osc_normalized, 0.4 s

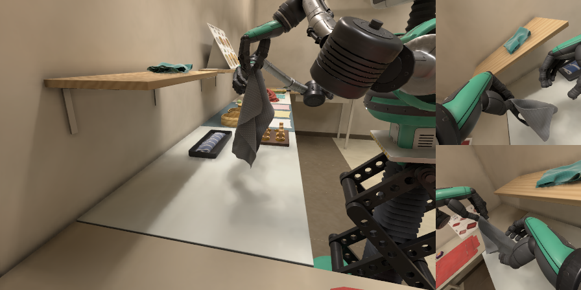R 473 56 335, -57 65 -50, 75 66 0, 44, tips 15 17 124, 21 76 125, 4 77 125, -12 77 122, -27 79 109. L 462 164 383, 17 3 -98, -97 -19 -18, 0, tips 13 -37 125, 19 -49 125, 3 -48 126, -12 -47 121, -28 -49 110. Base. Camera 288 868 406, 34 -88 -33, -93 -36 0

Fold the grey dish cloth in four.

[-0.028, 0.041, -0.002, 0.000, 0.000, 0.000, 0.09, 0.000, 0.000, 0.000, 0.000, 0.000, 0.000, 0.000, 0.000, 0.000, 0.000, 0.000, 0.000, 0.000, 0.000, 0.000, 0.000, 0.000, 0.000, 0.000, 0.000, 0.000, 1.00, 0.000, 0.000, 0.000, 0.000, 0.000, 0.000, 0.000, 0.000, 0.000, 0.000, 0.000, 0.000, 0.000, 0.000, 0.000, 0.000, 0.000, 0.000]
